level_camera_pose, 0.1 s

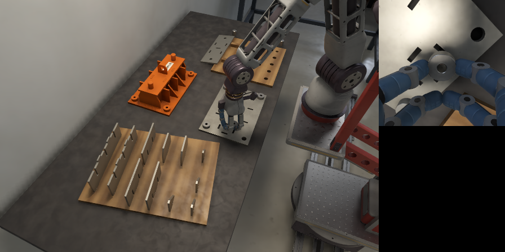R 147 781 689, 0 100 0, 33 0 -94, 23, tips 19 -19 147, 18 20 147, -18 7 142, -18 -6 142. Base. Camera 840, 0 75 66, 100 0 0
R537695422500600500533500406023t500500500i500500500m500500500r500500500 B500500500

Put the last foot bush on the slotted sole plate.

R545697415500600500542500409009t500513495i501482493m500498498r500503499
